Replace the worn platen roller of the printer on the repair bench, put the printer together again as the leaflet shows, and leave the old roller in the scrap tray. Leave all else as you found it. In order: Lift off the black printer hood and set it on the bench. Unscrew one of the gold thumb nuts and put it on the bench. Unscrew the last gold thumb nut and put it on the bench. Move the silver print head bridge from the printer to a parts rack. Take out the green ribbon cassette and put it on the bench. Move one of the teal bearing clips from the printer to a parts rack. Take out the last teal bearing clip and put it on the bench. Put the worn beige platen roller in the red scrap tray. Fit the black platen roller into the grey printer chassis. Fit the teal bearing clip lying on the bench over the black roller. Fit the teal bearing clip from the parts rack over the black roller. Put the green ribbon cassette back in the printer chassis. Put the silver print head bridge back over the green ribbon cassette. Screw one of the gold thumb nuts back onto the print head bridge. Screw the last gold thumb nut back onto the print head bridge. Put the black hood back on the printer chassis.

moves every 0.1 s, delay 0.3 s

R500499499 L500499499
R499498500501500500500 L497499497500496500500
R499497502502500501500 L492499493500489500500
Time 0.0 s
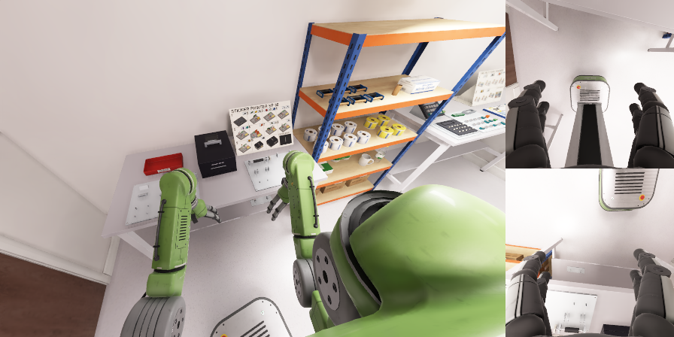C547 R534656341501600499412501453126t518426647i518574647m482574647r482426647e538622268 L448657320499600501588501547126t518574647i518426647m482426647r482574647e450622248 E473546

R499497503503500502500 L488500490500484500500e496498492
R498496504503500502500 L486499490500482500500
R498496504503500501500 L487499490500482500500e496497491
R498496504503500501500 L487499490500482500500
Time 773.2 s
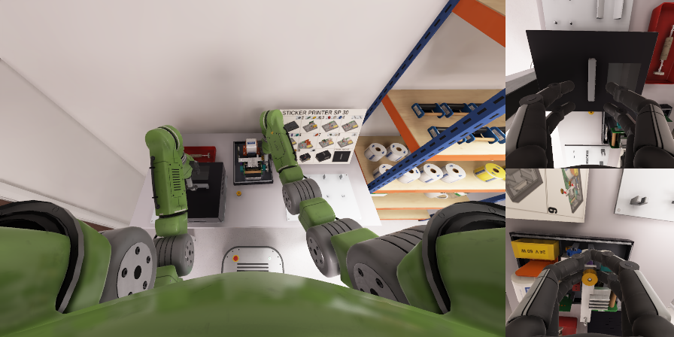C561 R517681366502600500515500401000t518498645i518506646m482516646r482483645e536623292 L436659324499600500499500600046t518531647i518469647m482469646r482531647e449619250 E500560

R501498498500504500500
R500498499500503500500
R500498499500503500500
R501498498501504500500
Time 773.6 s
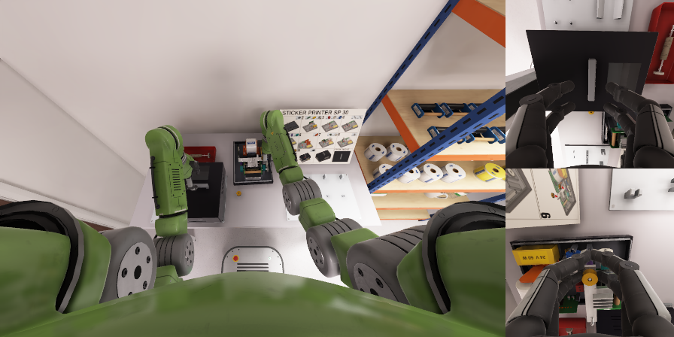C561 R517681366501600500504500400000t518498645i518506646m482516646r482483645e536623292 L436659324499600500499500600046t518531647i518469647m482469646r482531647e449619250 E500560

hold
hold
R500498499500501501500
R500498498500504501500
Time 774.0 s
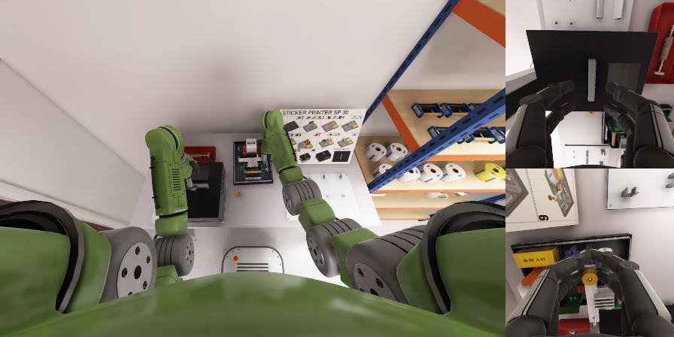C561 R517681366502600500500500400000t518498645i518506646m482516646r482483645e536624291 L436659324499600500499500600046t518531647i518469647m482469646r482531647e449619250 E500560

R501498498500507500500
R500498497500508500500
R500498497500508500500
R500498497500508500500
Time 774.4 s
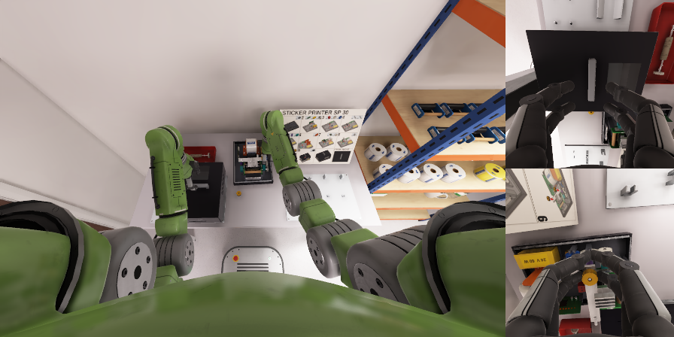C561 R517681366502600500497501400000t518498645i518506646m482516646r482483645e537624291 L436659324499600500499500600046t518531647i518469647m482469646r482531647e449619250 E500560

R500498497500508500500
R500498497500508500500
R500498497500508500500
R501498497500508500500
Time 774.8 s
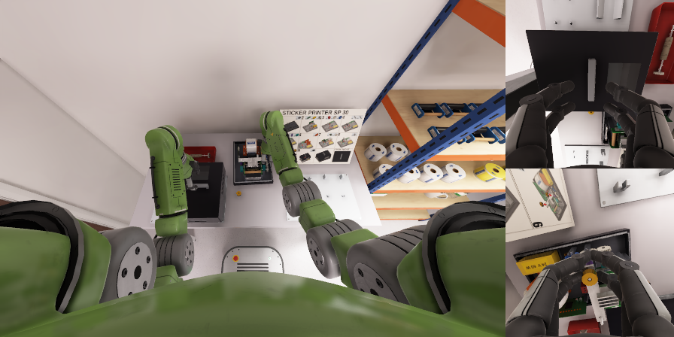C561 R517681365502600500486500401000t518498645i518506646m482516646r482483645e536624291 L436659324499600500499500600046t518531647i518469647m482469646r482531647e449619250 E500560

R501498497501508501500
hold
R501498498500502500500
R501498499500501500500
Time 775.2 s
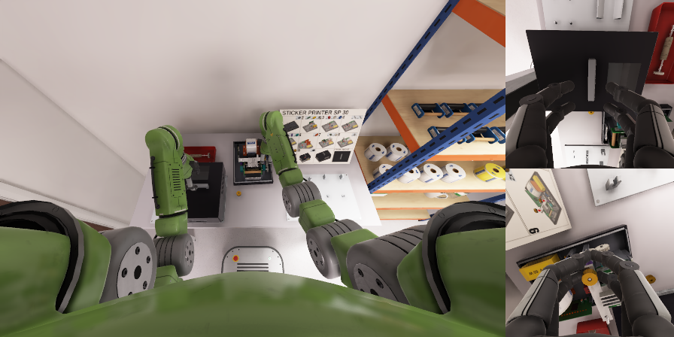C561 R517681365502600500476500403000t518498645i518506646m482516646r482483645e536625290 L436659324499600500499500600046t518531647i518469647m482469646r482531647e449619250 E500560

hold
hold
Rt501531476i500457463m500455468r500545469
Rt501521485i500467476m500464479r500536479
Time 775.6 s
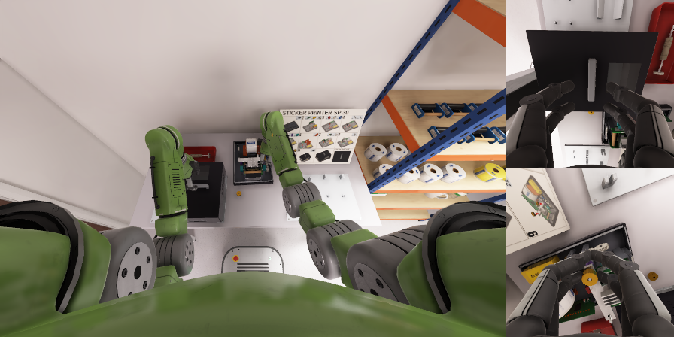C561 R517681364502600500471501404000t518498645i518506646m482516646r482483645e537625290 L436659324499600500499500600046t518531647i518469647m482469646r482531647e449619250 E500560

Rt500498497i500493494m500487495r500514495
Rt500481501i500514500m500505500r500496500
Rt500481502i500518502m500507501r500493501
Rm500507501r500493501
hold
Rm500501500r500499500
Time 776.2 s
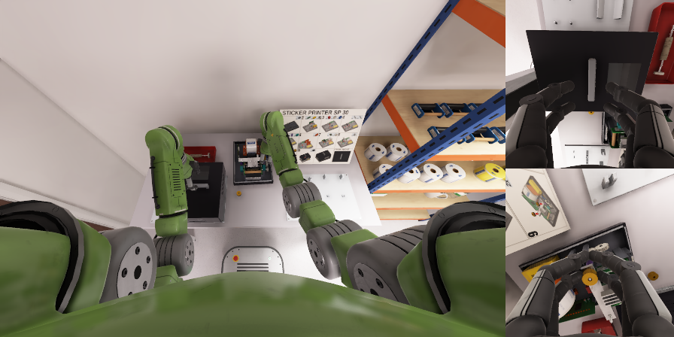C561 R517681365502600500471501404000t518491644i518507644m482518646r482482646e537625290 L436659324499600500499500600046t518531647i518469647m482469646r482531647e449619250 E500560

Ri500501500
hold
hold
R500499499500496500500
R500499500500489500500
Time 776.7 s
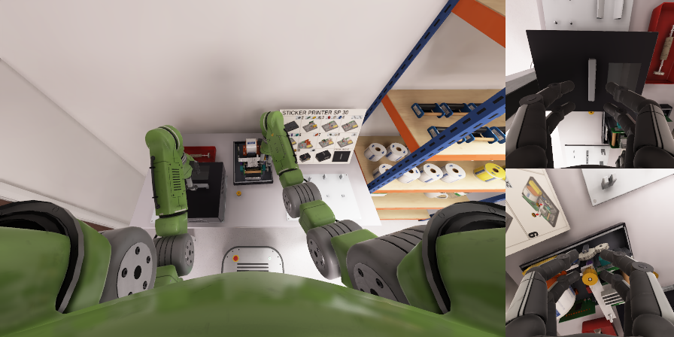C561 R517680365502600500471501404031t519477647i518523647m482524647r482476646e537625290 L436659324499600500499500600046t518531647i518469647m482469646r482531647e449619251 E500560

R501499501500484500500
R501500502500482500500
R501500502500482500500
R501499502500482500500
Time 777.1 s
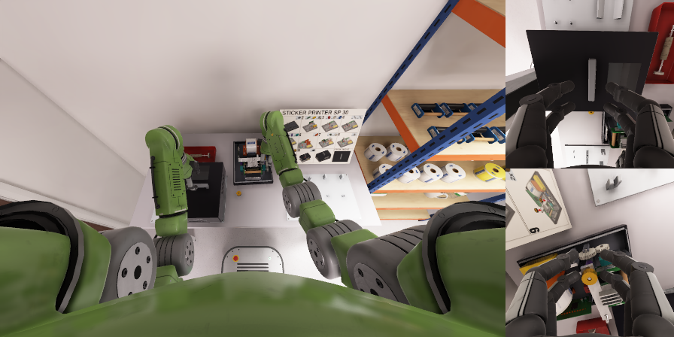C561 R517680365502600500480501402031t519477647i518523647m482524647r482476646e537625291 L436659324499600500499500600046t518531647i518469647m482469646r482531647e449619251 E500560

R501499502500482500500
R500499501500482500500
R500499501500482500500
R499499501500482500500
